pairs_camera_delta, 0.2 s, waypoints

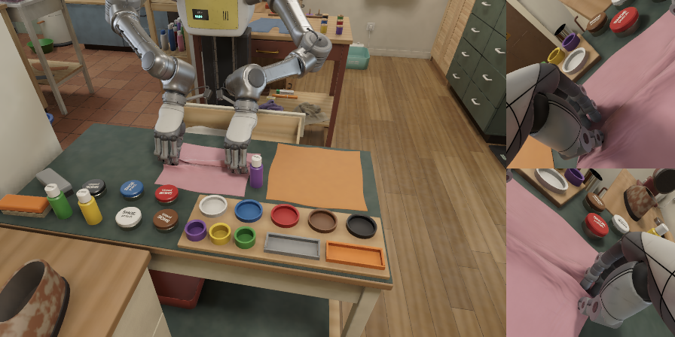R -224 -33 931, -8 80 60, -16 58 -80, 10, tips 17 41 133, 25 67 135, 6 67 136, -11 67 131. L -43 -8 900, 5 81 58, 26 -57 78, 10, tips 17 -39 133, 24 -66 135, 6 -65 135, -11 -66 131. Base. Camera 1376, 0 -78 -63

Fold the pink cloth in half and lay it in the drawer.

R: position x=+1 y=+0 z=+6 rotation rx=+0.3 ry=+0.0 rz=+0.1 grip=+22 thumb thumb_x=-3 thumb_y=-18 thumb_z=+2 index index_x=+0 index_y=+9 index_z=+0 middle middle_x=+0 middle_y=+4 middle_z=+0 ring ring_x=+0 ring_y=+4 ring_z=+0 | L: position x=+1 y=+0 z=+5 rotation rx=+0.2 ry=+0.0 rz=-0.1 grip=+18 thumb thumb_x=-3 thumb_y=+16 thumb_z=+1 index index_x=+1 index_y=-6 index_z=+0 middle middle_x=+0 middle_y=-3 middle_z=+0 ring ring_x=+0 ring_y=-3 ring_z=+0 | base forward=+0 left=+0 turn_left=+0.0
